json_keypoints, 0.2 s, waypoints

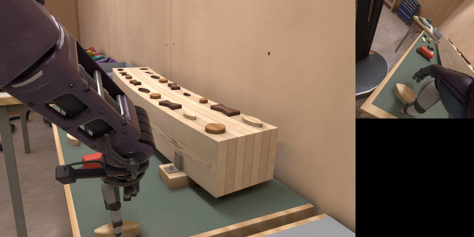R 305 -242 805, 0 0 -100, 11 99 0, 62, tips 13 2 104, 20 76 106, 5 76 105, -8 34 55, -18 33 50. Base. Camera 215 -708 1126, 38 87 -31, 92 -39 1
{"arm": {"points": [304.9, -242.0, 925.0, 300.5, -282.7, 805.1, 309.7, -201.4, 805.0], "thumb": [12.8, 2.1, 104.4], "index": [20.0, 76.5, 105.6], "middle": [5.1, 76.4, 105.3], "ring": [-8.4, 34.2, 55.0], "little": [-17.9, 32.6, 49.8]}, "base": [0.0, 0.0, 0.000]}

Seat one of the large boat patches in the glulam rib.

{"arm": {"points": [305.3, -242.3, 923.5, 301.0, -282.8, 803.4, 310.1, -201.6, 803.5], "index": [20.0, 77.1, 105.6], "middle": [5.1, 77.0, 105.3], "ring": [-8.5, 34.4, 55.0], "little": [-17.3, 32.5, 49.3]}, "base": [-0.1, 0.2, 0.000]}
